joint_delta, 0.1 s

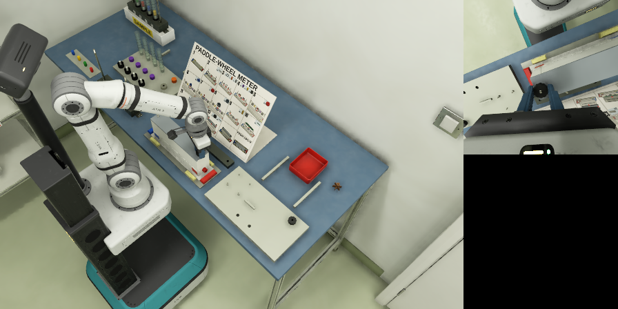R joints 28 -13 137 0 56 -11, 303 -127 119, 0 0 -100, 28 96 0, 28. Torso joints 420. Base. Camera -207 -819 1356, 39 40 -83, 72 -69 0

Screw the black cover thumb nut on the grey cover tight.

R501502499500500784490 B500500500
